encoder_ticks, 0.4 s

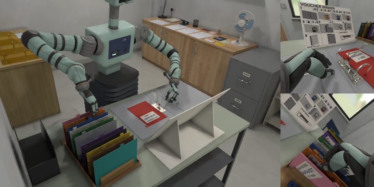R joints 83 119 -93 126 81 -44 59, 412 -447 969, 0 0 -100, 99 -12 1, 13, tips 13 26 104, 18 53 105, 3 52 105. L joints 39 50 -48 107 63 -37 71, 486 68 838, -12 -70 -70, -99 17 0, 13, tips 13 -26 105, 18 -52 105, 4 -53 105. Torso joints 229. Base. Camera 1146 -902 1601, -58 62 -53, 72 70 3
2994,3402,995,3484,2965,1553,2719,13,13,26,104,18,53,105,3,52,105,2493,2618,1496,3266,2764,1624,2860,13,13,-26,105,18,-52,105,4,-53,105,229,0,0,2048

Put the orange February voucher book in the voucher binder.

2977,3387,980,3477,2921,1585,2740,0,13,34,104,18,46,105,3,43,105,2493,2618,1497,3267,2764,1624,2860,14,12,-26,105,18,-52,106,4,-53,105,229,0,0,2048
